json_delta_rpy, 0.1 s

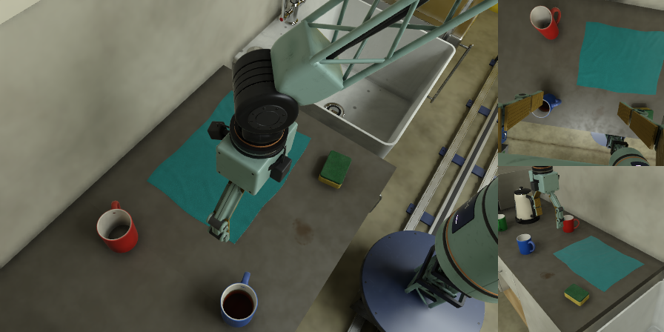R 597 456 223, 0 0 -100, 0 -100 0, 176. Base. Camera 432 779 971, 24 -45 -86, -82 -57 6

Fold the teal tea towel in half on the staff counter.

{"arm": {"position": {"x": 1.2, "y": 0.7, "z": -4.5}}}
